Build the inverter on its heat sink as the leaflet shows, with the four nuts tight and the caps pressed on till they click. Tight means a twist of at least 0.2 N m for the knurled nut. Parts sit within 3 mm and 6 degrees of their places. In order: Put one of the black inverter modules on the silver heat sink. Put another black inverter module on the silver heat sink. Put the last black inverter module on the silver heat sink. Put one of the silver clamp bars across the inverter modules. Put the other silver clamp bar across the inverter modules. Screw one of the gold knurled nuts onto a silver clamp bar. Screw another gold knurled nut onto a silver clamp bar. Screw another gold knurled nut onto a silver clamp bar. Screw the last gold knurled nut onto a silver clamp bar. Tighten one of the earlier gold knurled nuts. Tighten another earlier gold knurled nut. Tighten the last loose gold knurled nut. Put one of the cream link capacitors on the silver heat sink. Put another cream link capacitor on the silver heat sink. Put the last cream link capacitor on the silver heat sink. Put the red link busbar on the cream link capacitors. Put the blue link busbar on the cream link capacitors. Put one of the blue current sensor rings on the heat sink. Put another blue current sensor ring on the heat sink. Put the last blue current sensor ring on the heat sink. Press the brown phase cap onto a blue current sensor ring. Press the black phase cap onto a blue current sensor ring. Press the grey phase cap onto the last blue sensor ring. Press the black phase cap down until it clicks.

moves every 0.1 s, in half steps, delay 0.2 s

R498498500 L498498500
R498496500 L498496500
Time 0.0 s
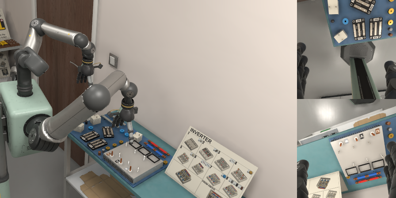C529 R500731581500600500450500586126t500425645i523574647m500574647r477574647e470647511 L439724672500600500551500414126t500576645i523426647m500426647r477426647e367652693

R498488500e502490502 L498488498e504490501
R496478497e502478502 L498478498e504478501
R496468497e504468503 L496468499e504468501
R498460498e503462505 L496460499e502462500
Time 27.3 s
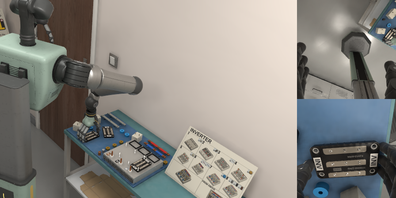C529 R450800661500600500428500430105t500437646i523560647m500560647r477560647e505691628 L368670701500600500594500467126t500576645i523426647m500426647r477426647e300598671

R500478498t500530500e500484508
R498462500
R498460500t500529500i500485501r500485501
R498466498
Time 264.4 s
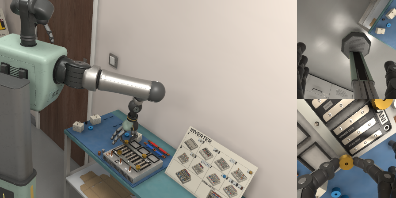C529 R506784635490599499401490497018t500481644i523580644m500517646r477580644e528669577 L368670701499600500594500467126t500576645i523426647m500426647r477426647e300598671

R496498499500606498500
R496498497502606500500
R496498499502606500500
R496498499500606498500
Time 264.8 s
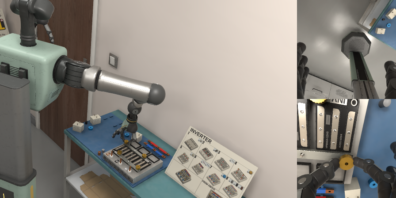C529 R506784635492599507430489570018t500481644i523578645m500517646r477578645e528670570 L368670701499600500594500467126t500576645i523426647m500426647r477426647e300598671

R496498499500606498500e499502504
R496498499500608500500
R496498499500608500500
R496498499500604498500
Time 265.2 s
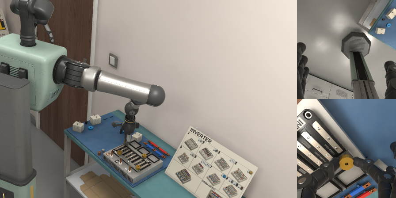C529 R506784635500599510503490599018t500481644i523578645m500517646r477578645e528670570 L368670701499600500594500467126t500576645i523426647m500426647r477426647e300598671

R498498500500604498500
R498498500500598500500e501504527
R498498500500562500500
R498498500500522498500
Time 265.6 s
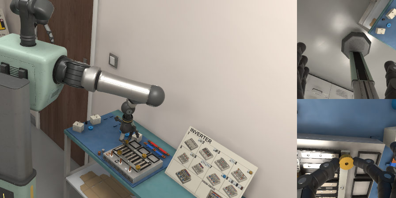C529 R506784635507599507572490569018t500481644i523578645m500517646r477578645e528672573 L368670701499600500594500467126t500576645i523426647m500426647r477426647e300598671

hold
hold
Rt500509497m500486495
R498498500500492500500t500503499m500495499
R498498500500454500500t500499500m500501500
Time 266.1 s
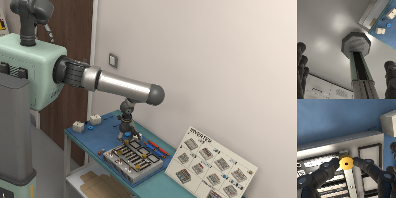C529 R506784635508599506578489561018t500481644i523578645m500517646r477578645e528672574 L368670701499600500594500467126t500576645i523426647m500426647r477426647e300598671

R498498500500414502500
R500498498500396502500m500501500
R500498498502396500500t500499500
R500498500502396500500t500499500i500502499m500502500r500502499
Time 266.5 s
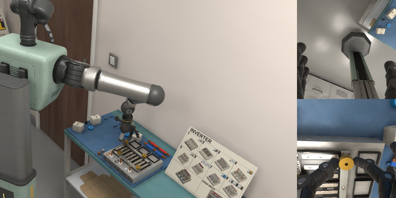C529 R506784635504600509544490589022t500479645i523578645m500519646r477578645e528671571 L368670701499600500594500467126t500576645i523426647m500426647r477426647e300598671

R500498500500394500500t500498500
R498498500500392500500
R498498500500394502500e503492515
R498498498500392502500
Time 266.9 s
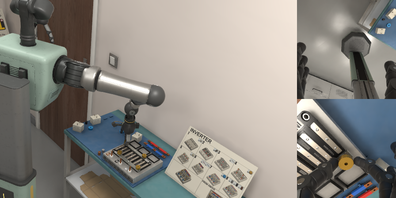C529 R506784635497599510466489594025t500477645i523579644m500520646r477579644e528670569 L368670701499600500594500467126t500576645i523426647m500426647r477426647e300598671

R500498500500394500500
R498498498500394500500t500501500i500502499r500502499
R498498500500394500500i500508496r500508496
R496498499500394500500t500499500i500514493m500501500r500514492
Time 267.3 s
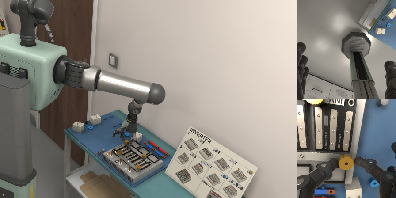C529 R506784635490599504409489540026t500477645i523579644m500521646r477579644e528670574 L368670701499600500594500467126t500576645i523426647m500426647r477426647e300598671

R498498500500396500500t500499500i500515491r500516490
R496498499500394500500i500513491r500514491e500494539
R496498499500394500500i500508493r500509493
R498498500500392500500r500506495
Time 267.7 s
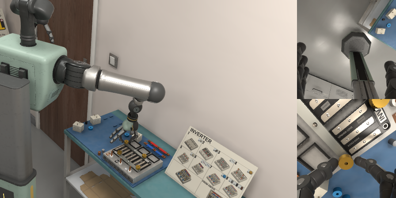C529 R506784635490599496408489462027t500477645i523595636m500521646r477594636e528670580 L368670701499600500594500467126t500576645i523426647m500426647r477426647e300598671

R498498500500392500500
R498498498500394500500
R496498497500392500500
R496498497500394500500e498496522
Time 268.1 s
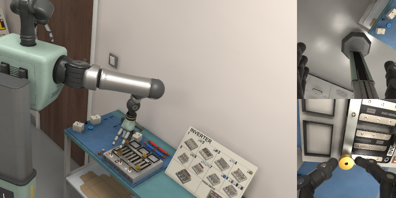C529 R506783635496599490465490407027t500476645i523598633m500522646r477602630e528669586 L368670701499600500594500467126t500576645i523426647m500426647r477426647e300598671

R496498499500394500500
R498498500500396500500
R498498498500394500500e502490502
R496498497500394502500
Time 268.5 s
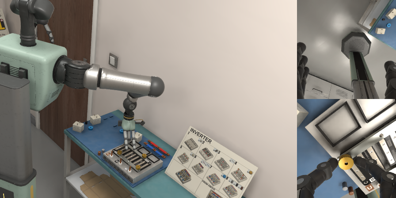C529 R506784635505599491544489411027t500476645i523598633m500522646r477602630e528668588 L368670701499600500594500467126t500576645i523426647m500426647r477426647e300598671

R496498499500402502500t500501500i500505496m500499500
R498498498500440500500t500505500m500495500
hold
Rt500502499m500496499
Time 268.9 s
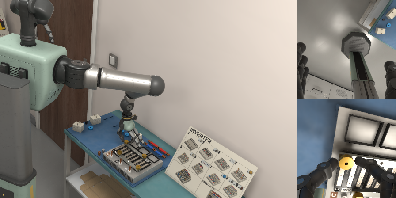C529 R506784635510599496593490464027t500477645i523599632m500521646r477602630e528667587 L368670701499600500594500467126t500576645i523426647m500426647r477426647e300598671

R498498498500500500500t500509497i500499500m500487495r500497503
Rt500516493i500496503m500477489r500494505
R498498498500508500500t500518493i500493505m500475488
R498498500500546500500t500519492i500494504m500474488r500494505
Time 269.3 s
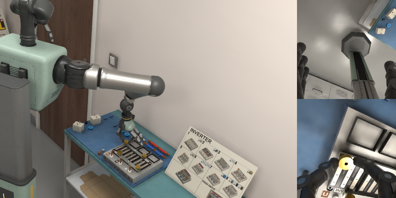C529 R506784635510599496594489467019t500479645i523599632m500517646r477601631e528667586 L368670701499600500594500467126t500576645i523426647m500426647r477426647e300598671

R498498500500586498500i500497502r500494505
R498498500500604498500i500499500m500475488r500493505e497506516
R498498500500606500500t500518493i500501499
R498498500500604500500
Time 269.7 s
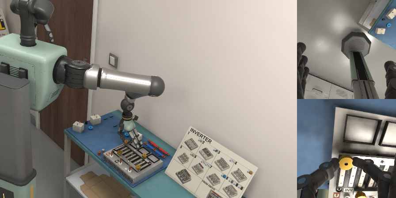C529 R506784635508599493571489430018t500481644i523588641m500516645r477594637e528668588 L368670701499600500594500467126t500576645i523426647m500426647r477426647e300598671

R498498498500606498500t500517493i500503498r500496502
R498498498500608498500m500475489r500495503e501500496
R498498498500606498500
R498498498500606500500t500516494m500476489r500495503
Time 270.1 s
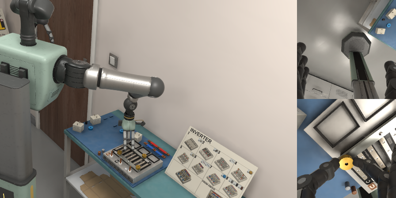C529 R506784635500599490498490401018t500481644i523585643m500516646r477587641e528669586 L368670701499600500594500467126t500576645i523426647m500426647r477426647e300598671

R498498498500606500500
R498498498500608500500t500515494m500477489r500498501
R496498497500606498500m500477490
R496498499498604498500
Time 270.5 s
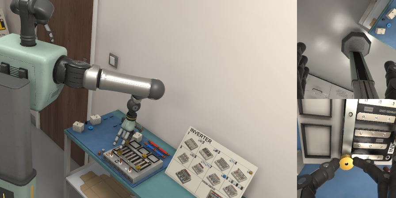C529 R506784635492599493427490433018t500481644i523585642m500516646r477582644e528670581 L368670701499600500594500467126t500576645i523426647m500426647r477426647e300598671

R496498497500604500500m500478490r500499500e500496480
R496498499500606500500
R496498499500606500500
R496498499500604498500r500497501
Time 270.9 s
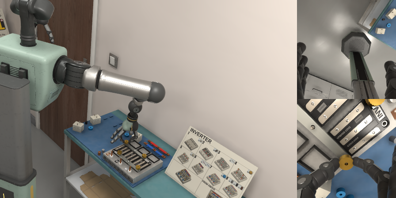C529 R506784635490599501401490507018t500481644i523585642m500516646r477581644e528670575 L368670701499600500594500467126t500576645i523426647m500426647r477426647e300598671

R496498499500604498500
R496498499500608500500
R498498500502606500500
R498498500500604498500
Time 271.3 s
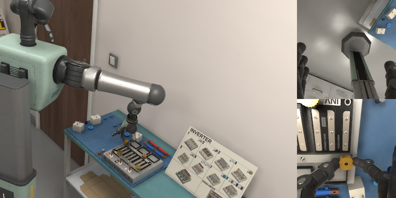C529 R506784635493599508437490577018t500481644i523585642m500516646r477579645e528670570 L368670701499600500594500467126t500576645i523426647m500426647r477426647e300598671

R496498499500604498500e500500508
R496498499500608498500
R498498500500606500500
R498498500500608500500
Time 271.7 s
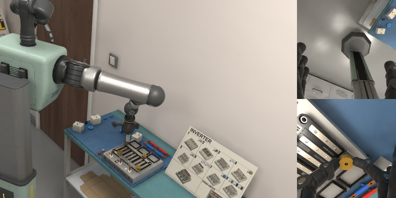C529 R506784635501599510511490599018t500481644i523585642m500516646r477578645e528670570 L368670701499600500594500467126t500576645i523426647m500426647r477426647e300598671

R498498500500598498500
R498498500500560498500
R498498500500522500500
R498498500500504500500
